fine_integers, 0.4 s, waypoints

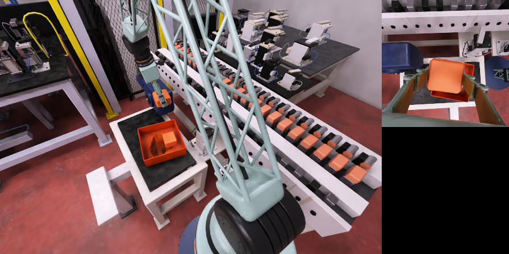R 770 -122 978, -3 -19 -98, -98 20 -1, 99. Base. Camera 44 166 1582, 54 -38 -75, -57 -82 0
77002,-12209,97768,18918,-23172,1943,9917,0,0,0

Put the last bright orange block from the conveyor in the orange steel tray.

74649,-3554,92861,18555,-23525,1671,8971,-1,1,3
